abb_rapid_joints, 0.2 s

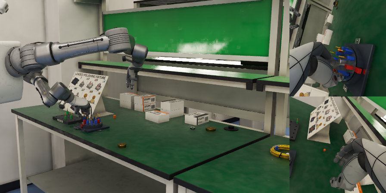R joints 80 85 -81 97 118 -46 -19, 661 -396 242, -5 8 -100, 75 66 2, 40, tips 14 23 134, 26 79 135, 7 79 135, -11 43 71. L joints 75 8 -100 109 15 -89 70, 492 -183 68, 44 26 -86, -64 76 -9, 0, tips 17 -40 133, 17 -62 135, 7 -49 68, -11 -47 60. Torso joints 675. Base. Camera -944 -1372 515, 86 47 -18, 48 -88 0
T_ROB_R: MoveAbsJ [79.8,84.5,-81.1,97.5,117.8,-45.9,-19.0], vmax, fine, tool0;
T_ROB_R: g_MoveTo 39.8;
T_ROB_R: Set_thumb [14.0,22.7,133.8];
T_ROB_R: Set_index [25.9,78.8,135.4];
T_ROB_R: Set_middle [6.8,78.6,134.9];
T_ROB_R: Set_ring [-10.7,43.4,71.2];
T_ROB_L: MoveAbsJ [74.8,7.6,-99.6,108.7,15.4,-88.9,70.3], vmax, fine, tool0;
T_ROB_L: g_MoveTo 0.0;
T_ROB_L: Set_thumb [16.9,-40.3,133.3];
T_ROB_L: Set_index [17.5,-62.1,134.9];
T_ROB_L: Set_middle [6.9,-48.8,67.6];
T_ROB_L: Set_ring [-10.7,-47.1,60.2];
Set_torso [675.1];
Set_base [0.0,0.0,0.0];

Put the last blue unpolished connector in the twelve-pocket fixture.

T_ROB_R: MoveAbsJ [79.8,84.5,-81.1,97.4,117.8,-45.9,-19.1], vmax, fine, tool0;
T_ROB_R: g_MoveTo 40.2;
T_ROB_R: Set_thumb [14.2,22.1,133.3];
T_ROB_R: Set_index [26.0,78.5,135.0];
T_ROB_R: Set_middle [6.8,78.3,134.9];
T_ROB_R: Set_ring [-10.7,43.4,71.0];
T_ROB_L: MoveAbsJ [74.5,7.5,-100.0,108.3,15.0,-88.5,70.4], vmax, fine, tool0;
T_ROB_L: Set_thumb [21.6,-78.8,111.8];
T_ROB_L: Set_index [25.7,-23.1,110.9];
T_ROB_L: Set_middle [6.8,-48.8,67.5];
T_ROB_L: Set_ring [-10.6,-47.2,60.2];
